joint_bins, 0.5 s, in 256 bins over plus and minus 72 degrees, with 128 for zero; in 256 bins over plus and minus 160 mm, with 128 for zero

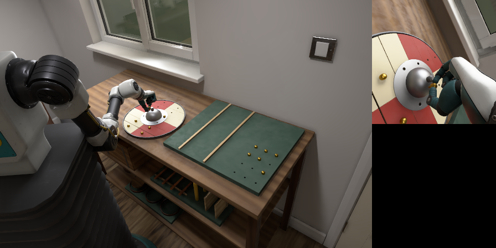R joints 19 -2 79 -21 -60 10, 555 -274 87, 1 -22 -98, 98 -17 5, 3, tips 18 34 106, 18 58 108, 7 45 63, -10 43 56, -22 42 51. Torso joints 460. Base. Camera -559 -538 814, 79 6 -60, 0 -99 -11

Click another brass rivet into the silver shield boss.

136 129 116 156 137 87 0 128 128 128 128 128 128 128 128 128 128 128 128 128 128 128 128 128 128 128
